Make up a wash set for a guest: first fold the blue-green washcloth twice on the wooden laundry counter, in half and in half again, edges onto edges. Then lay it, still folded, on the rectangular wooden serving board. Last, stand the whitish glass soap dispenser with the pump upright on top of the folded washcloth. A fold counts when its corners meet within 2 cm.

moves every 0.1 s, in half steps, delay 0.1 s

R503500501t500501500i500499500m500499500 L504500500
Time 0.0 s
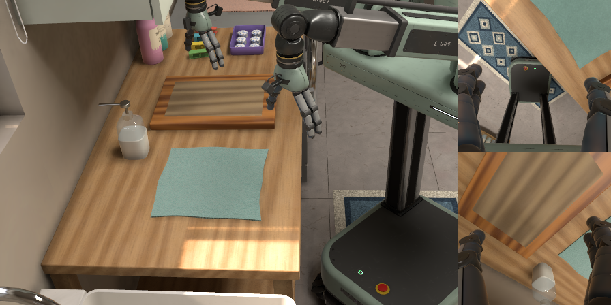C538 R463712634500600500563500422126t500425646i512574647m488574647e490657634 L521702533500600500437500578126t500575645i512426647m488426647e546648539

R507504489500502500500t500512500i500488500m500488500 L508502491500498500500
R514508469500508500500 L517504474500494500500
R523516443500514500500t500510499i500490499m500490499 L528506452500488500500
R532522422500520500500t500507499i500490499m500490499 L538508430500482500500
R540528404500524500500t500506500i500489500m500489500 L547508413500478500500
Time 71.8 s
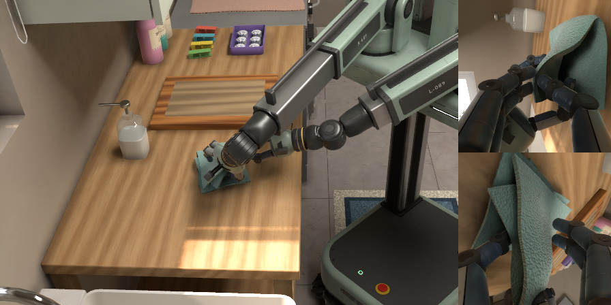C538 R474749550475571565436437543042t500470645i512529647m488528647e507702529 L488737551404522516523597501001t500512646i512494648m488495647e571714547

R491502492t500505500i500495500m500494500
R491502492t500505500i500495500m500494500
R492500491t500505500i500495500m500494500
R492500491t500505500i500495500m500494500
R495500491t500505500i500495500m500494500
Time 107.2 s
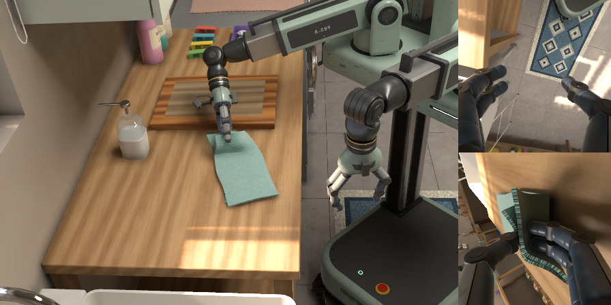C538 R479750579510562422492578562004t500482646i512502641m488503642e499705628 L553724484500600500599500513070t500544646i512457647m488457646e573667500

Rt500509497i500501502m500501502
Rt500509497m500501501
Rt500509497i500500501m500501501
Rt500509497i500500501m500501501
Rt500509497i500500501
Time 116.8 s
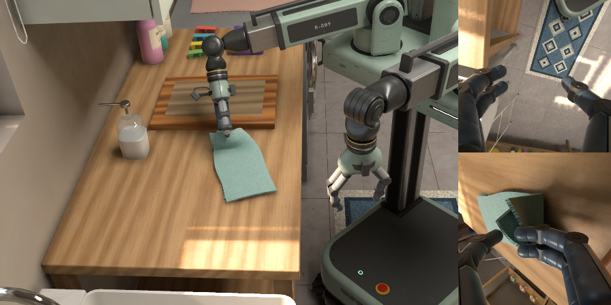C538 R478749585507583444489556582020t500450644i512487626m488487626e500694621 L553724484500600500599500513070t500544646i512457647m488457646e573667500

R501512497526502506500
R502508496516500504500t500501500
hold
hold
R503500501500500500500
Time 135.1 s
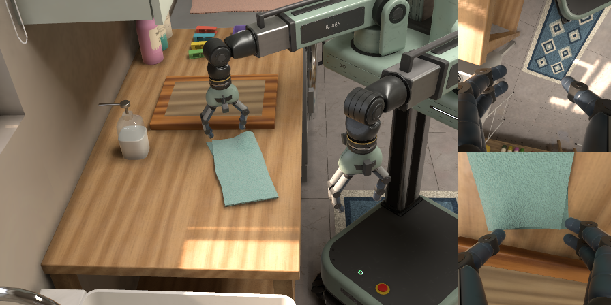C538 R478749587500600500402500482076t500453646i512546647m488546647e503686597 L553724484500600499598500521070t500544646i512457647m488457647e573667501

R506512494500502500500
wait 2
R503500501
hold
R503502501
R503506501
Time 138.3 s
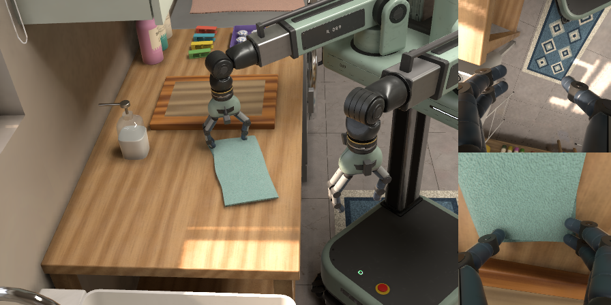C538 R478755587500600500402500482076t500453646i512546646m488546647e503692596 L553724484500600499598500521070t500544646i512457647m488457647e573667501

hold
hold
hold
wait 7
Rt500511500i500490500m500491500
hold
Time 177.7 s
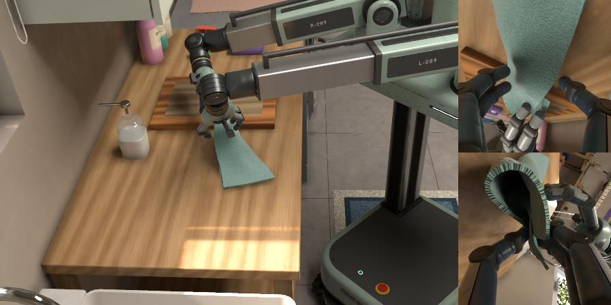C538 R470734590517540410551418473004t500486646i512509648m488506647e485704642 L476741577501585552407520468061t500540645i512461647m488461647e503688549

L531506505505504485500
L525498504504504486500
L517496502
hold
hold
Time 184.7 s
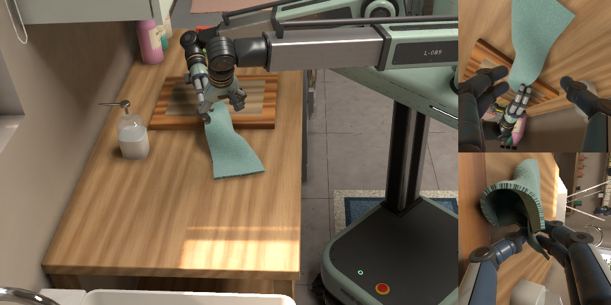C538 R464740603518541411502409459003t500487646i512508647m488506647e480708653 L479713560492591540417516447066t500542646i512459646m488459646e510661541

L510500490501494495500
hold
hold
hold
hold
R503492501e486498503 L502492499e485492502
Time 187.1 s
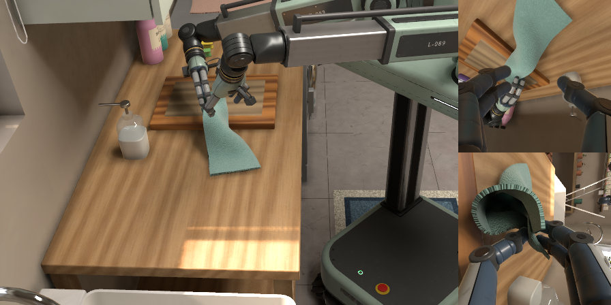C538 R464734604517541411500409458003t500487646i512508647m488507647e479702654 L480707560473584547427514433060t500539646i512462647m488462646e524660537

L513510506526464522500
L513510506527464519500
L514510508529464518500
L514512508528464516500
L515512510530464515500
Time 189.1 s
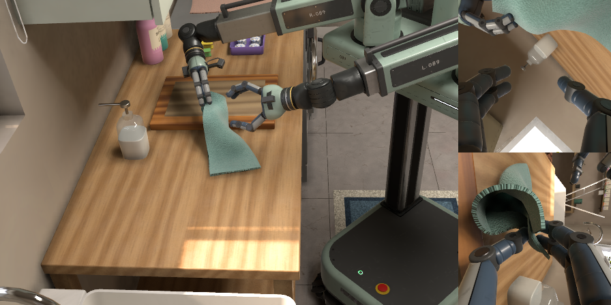C538 R464733604517541411500409458003t500487646i512508647m488507647e479702654 L486720571409531527504572430060t500539645i512462647m488462646e568696559

L496540525533464493500
L501540527533464493500
L506540527530466492500
L509538525528470493500
L511536524525472495500
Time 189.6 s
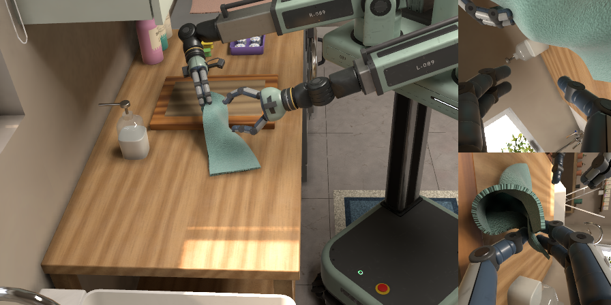C538 R464734604517541411500409458003t500487646i512508647m488507647e479702654 L485728576406531511523585452060t500539645i512462647m488462646e568701570

L515538526526472492500
L520542528527468491500
L526546529528466489500
L530546529527464487500
L535548529523468487500
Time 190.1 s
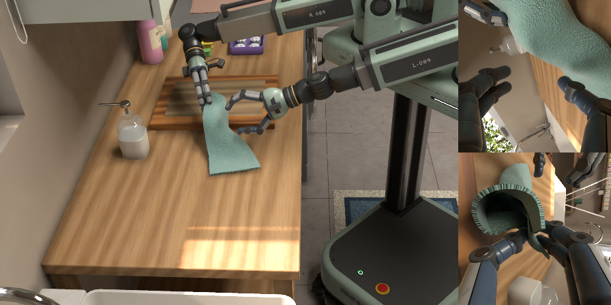C538 R464734604517541411500409458003t500487646i512508647m488507647e479702654 L488735581407536496536590476060t500539645i512462647m488462646e570704581

L536548528518476487500
L530548524512486489500
L520546523506494490500
L512536516
hold
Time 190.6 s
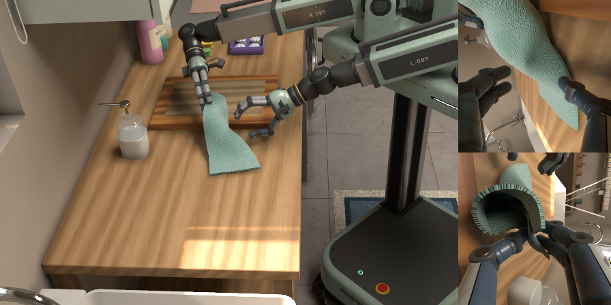C538 R464733604517541411500409458003t500487646i512508647m488507647e479702654 L493745586411545488546588491060t500539645i512462647m488462646e571708588

hold
L503504501
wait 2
R503494498
R502486496
R503476494
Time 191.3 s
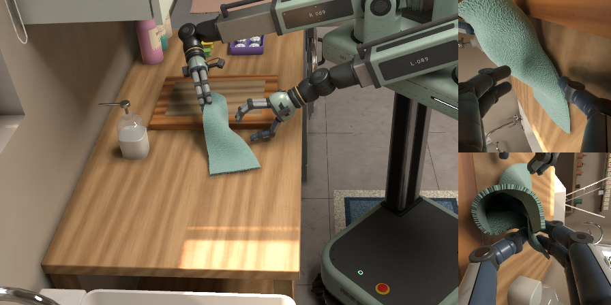C538 R464733604517541411500409458003t500487646i512508647m488507647e480701654 L493746587412546488547588491060t500539645i512462647m488462646e571709588

R503470494
R504462491
R504460491
R504462491
R504466491
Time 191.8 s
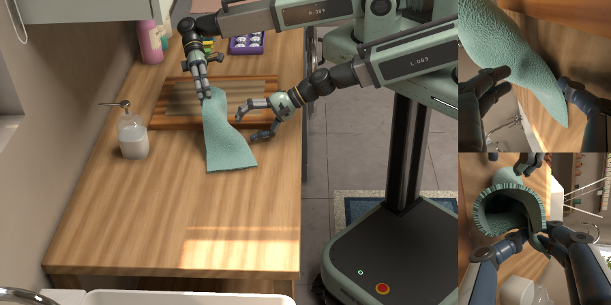C538 R464726602517541411500409458003t500487646i512508647m488507647e480695652 L493746587412546488547588491060t500539645i512462647m488462646e571709588

R505474493
R504482495
R502490496
hold
hold
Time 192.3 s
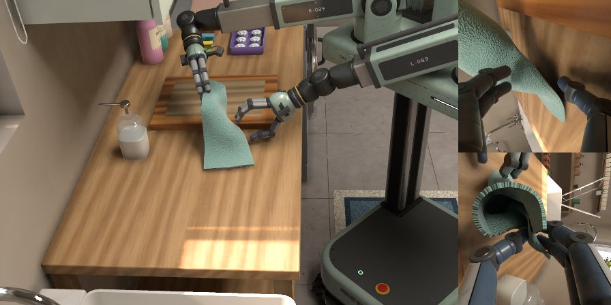C538 R464722601517541411500409458003t500487646i512508647m488507647e480692651 L493746587412546488547588491060t500539645i512462647m488462646e571709588

hold
L503498498513494502500t500506500i500494500m500494500
L502494496526488501500t500512500i500488500m500488500
L501492493537482504500
L499492489540480505500
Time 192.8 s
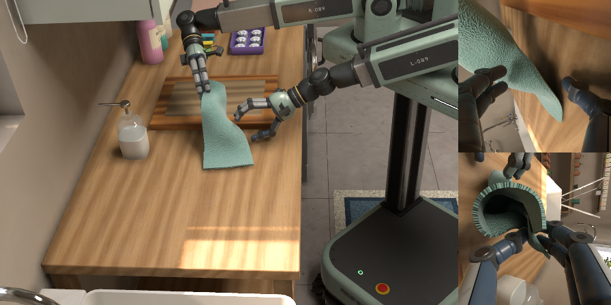C538 R464722601517541411500409458003t500487646i512508647m488507647e480692651 L493745587412546489546589504079t500548646i512453647m488453646e571708588

L498494488540478505500
L498498488540480505500
L499500489540480505500
L500504488540480505500
L500506488540478505500
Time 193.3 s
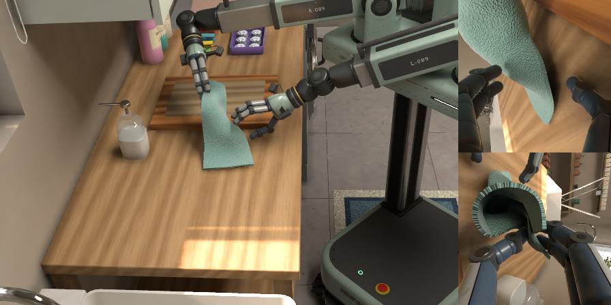C538 R464722601517541411500409458003t500487646i512508647m488507647e480692651 L492745584412547489540584536083t500551645i512451647m488450646e570707586

L499508487541478507500
L498512488541478507500
L495512487540478505500
L491514489535480505500
L489512488531484505500
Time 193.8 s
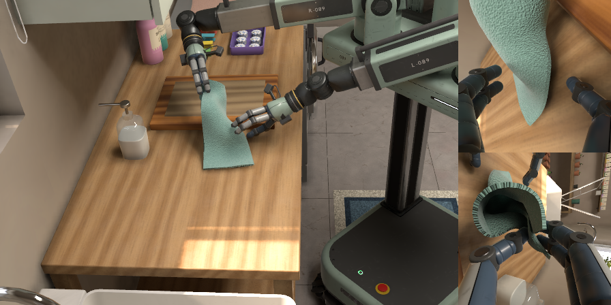C538 R464722601517541411500409458003t500487646i512508647m488507647e480692651 L491746581412547488529571564083t500551645i512451647m488450646e569708584

L481512488526488506500
L473510485519490505500
L463508484512494505500
L459504484506496506500
L458502487501498506500
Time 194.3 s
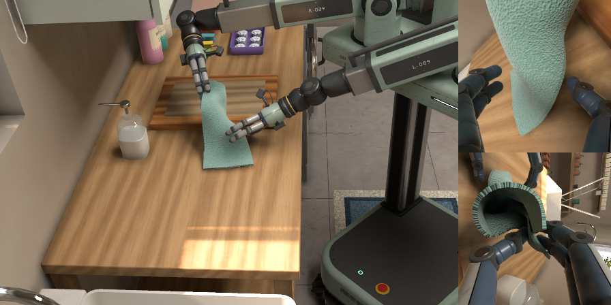C538 R464722601517541411500409458003t500487646i512508647m488507647e480692651 L484748579411545489522562575083t500551645i512451647m488450646e563711582

L463502487499500505500
L470498487499500505500
L478496490499500507500
hold
hold
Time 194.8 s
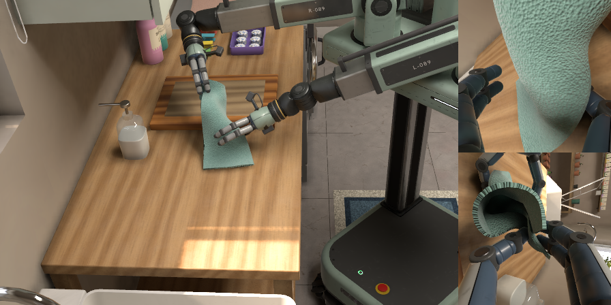C538 R464722601517541411500409458003t500487646i512508647m488507647e480692651 L477747576410541488519564575083t500551645i512451647m488450646e557713580

hold
hold
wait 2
L504500500t500487500i500512500m500513500
L507496501499500503500
L507494501i500512500m500513500
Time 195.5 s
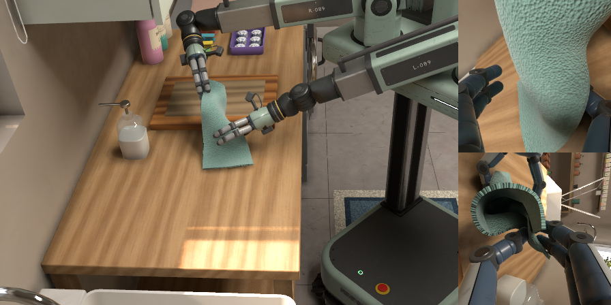C538 R464722601517541411500409458003t500487646i512508647m488507647e480692651 L477747576410541488519564575071t500544646i512456647m488456646e558713580

L509492500500500504500t500491500i500512500m500512500
L509492500500500504500t500489500i500512500m500512500
L508490498500500504500t500489500i500512500m500512500
L508490498499500505500t500498500i500502500m500501500
L507488496499500505500t500495499i500504499m500504500
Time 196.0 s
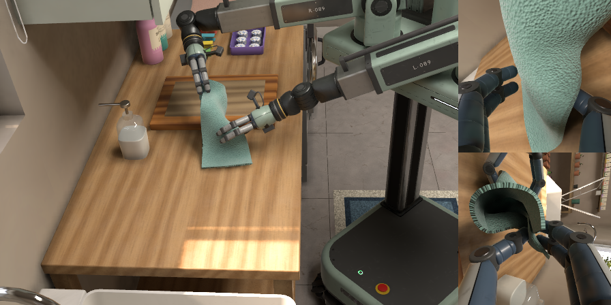C538 R464722601517541411500409458003t500487646i512508647m488507647e480692651 L478745576409539488518564575038t500529646i512474647m488474646e559712580

L509488495499500505500t500498500i500501500m500501500
L509488495499500505500t500494499i500504499m500504499
L510488497499500505500t500497500i500502500m500502500
L510488497497500506500i500502500m500502500
L507488496t500501501i500499501m500499501
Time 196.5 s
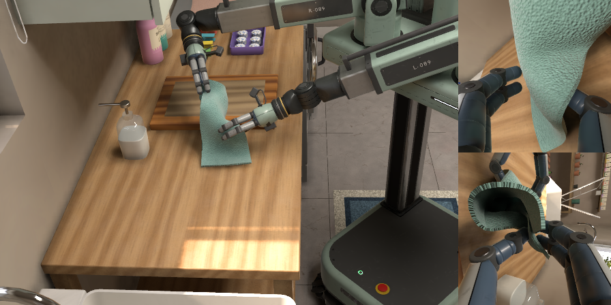C538 R464722601517541411500409458003t500487646i512508647m488507647e480692651 L479742575407535488515566574031t500524645i512476646m488477646e561711580

L507488496497502506500t500497500i500502500m500502500
L507490496t500499500i500501500m500501500
L508492498498502504500
L508494498498500504500t500501500
L507494496498500504500
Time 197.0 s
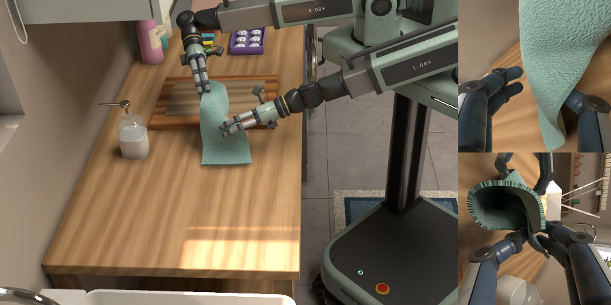C538 R464722601517541411500409458003t500487646i512508647m488507647e480692651 L480739575406532488514568572029t500523645i512477646m488477646e563710579

L507494496498500504500
L507496496498500504500
L506498499
L504500500
hold
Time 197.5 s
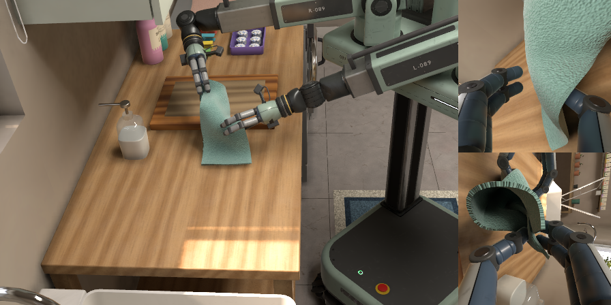C538 R464722601517541411500409458003t500487646i512508647m488507647e480692651 L481738574405530487512569571030t500524645i512477646m488477646e564710579

hold
hold
R502502503 L501498502495508499500
R502506508 L499496505490514499500
R501510513 L497492506486520496500
R500514516 L495492507485520497500
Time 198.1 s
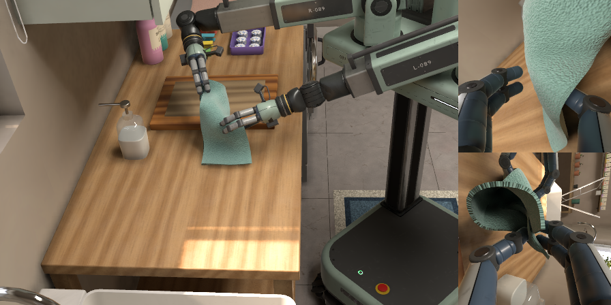C538 R464722602517541411500409458003t500487646i512508647m488507647e480693652 L480737575405530492517572567030t500524645i512477646m488477646e563709578

R499516519 L496492509484522496500
R498518520 L496494509484522496500
R497518523 L496492509484522496500
R497520523 L496492509483522498500
R498518520 L496494509483520498500
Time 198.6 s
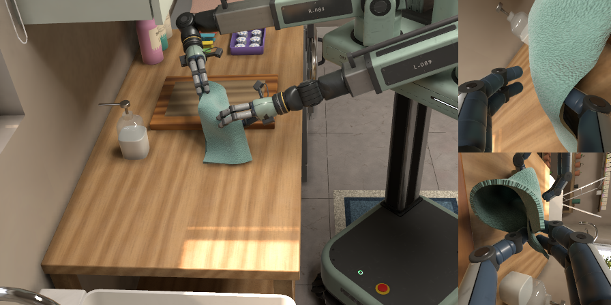C538 R463726607517541411500409458003t500487646i512508647m488507647e479696656 L478734578406533504530580553030t500524646i512477646m488477646e562706575

R499516519 L496494509482520497500
R498514517 L496494509484520496500
R498512513 L496494509484520496500
R499508507 L499498505488514495500
L501500502
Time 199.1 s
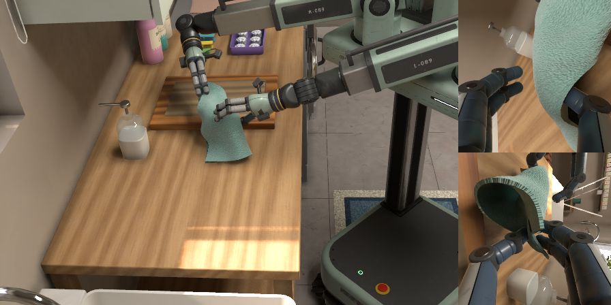C538 R462729609517541411500409458003t500487646i512508647m488507647e478698659 L477733581408536512538584540030t500524646i512477646m488477646e559703572

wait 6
L505502497
hold
hold
hold
Lt500495500i500505500m500505500
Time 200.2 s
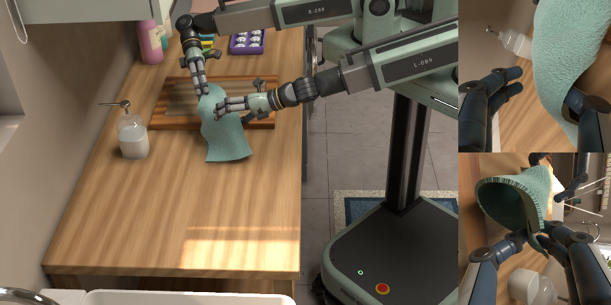C538 R462729609517541411500409458003t500487646i512508647m488507647e478698659 L477732581408537512539584538030t500524646i512477646m488477646e559702572

L503504498
Lt500495500i500505500
Lt500495500i500505500m500505500
L503504498t500495500i500505500
Lt500495500i500505500m500505500
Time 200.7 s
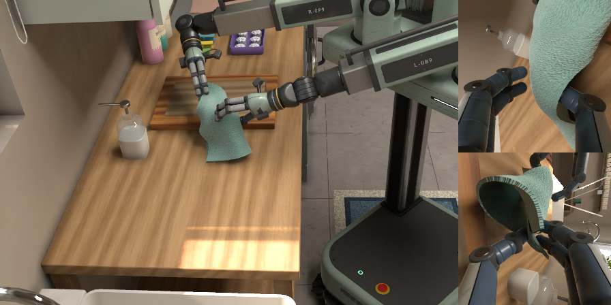C538 R462729609517541411500409458003t500487646i512508647m488507647e478698659 L477733581408537512539584538016t500517646i512484647m488484646e559703572

Lt500495500i500505500m500505500
Lt500495500i500505500m500505500
Lt500494500i500505500m500505500
Lt500494500i500505500m500505500
Lt500493499i500506499m500506499
